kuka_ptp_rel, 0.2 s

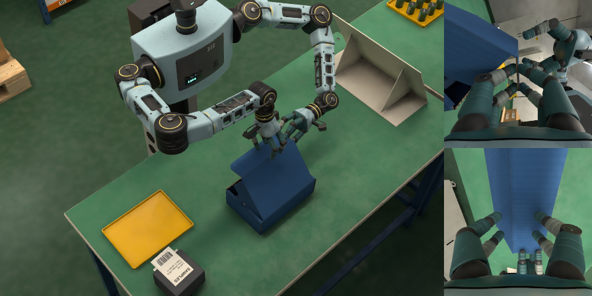R joints 100 16 -96 104 86 -85 -94, 432 16 1026, 21 0 -98, -98 -3 -21, 50, tips 18 -33 131, 19 33 131, -19 33 131, -19 -33 131. L joints 54 67 -88 102 0 53 -137, 408 103 996, 2 -100 0, -23 0 97, 0, tips 19 5 130, 19 -7 131, -19 -5 130, -19 7 131. Torso joints 733. Base. Camera 1193 -817 2500, -46 39 -80, 65 76 -1

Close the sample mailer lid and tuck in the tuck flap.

R: PTP_REL {A1 0.19, A2 0.14, A3 -0.26, A4 1.06, A5 -1.00, A6 0.23, A7 1.29}
R: GRIP(50.1)
